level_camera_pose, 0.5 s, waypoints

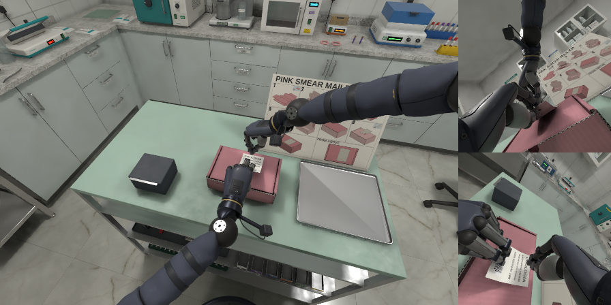R 85 525 466, 0 100 0, -85 0 53, 0, tips 15 48 122, 24 49 125, 5 48 123, -10 43 56, -22 42 51. L 64 537 391, 24 58 78, -16 82 -55, 0, tips 15 -44 123, 23 -55 125, 6 -54 125, -10 -43 56, -22 -42 51. Base. Head 0 49. Camera 1515, 0 75 66, 100 0 0
R521631366500600500415500553000t500500500i500500500m500500500r500500500l500500500 L516634348524558578484582445000t500500500i500500500m500500500r500500500l500500500 B500500500 E500500

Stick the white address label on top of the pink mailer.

R521639367499600501415499553000t506531479i494481490m499484490l501499501 L516635347524558578484582445000t501487495i498507497m500507496 E500499
